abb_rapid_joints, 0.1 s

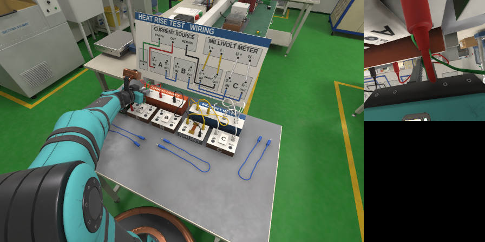R joints -25 -2 124 -91 38 112, 719 156 893, 87 -28 -41, 31 95 0, 12. Camera 67 -167 1484, 64 13 -76, 21 -98 2
MoveAbsJ [-25.2,-2.3,124.0,-90.6,38.5,111.6], vmax, fine, tool0;
g_MoveTo 11.7;

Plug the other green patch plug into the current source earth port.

MoveAbsJ [-25.1,-2.3,124.0,-90.6,38.4,111.5], vmax, fine, tool0;
g_MoveTo 25.7;
